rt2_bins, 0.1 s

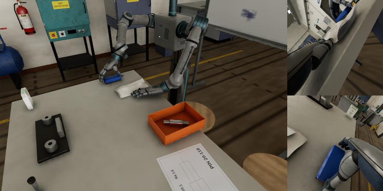R 672 86 899, 2 17 -99, 99 -14 0, 93, tips 16 -29 112, 21 120 108, 4 122 112, -12 122 108, -30 116 86. L 585 357 833, 36 -12 -93, -71 61 -36, 24, tips 49 -106 74, 26 -140 91, 4 -150 97, -18 -141 93, -39 -120 81. Camera 1102 1032 1492, -48 -65 -59, -80 60 -2

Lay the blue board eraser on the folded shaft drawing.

0 128 128 128 128 128 128 0 128 131 129 128 128 128 128 127 129 128 127 129 128 126 130 128 128 128 128 128 128 190 128 128 128 128 128 128 128 128 128 128 128 128 128 128 128
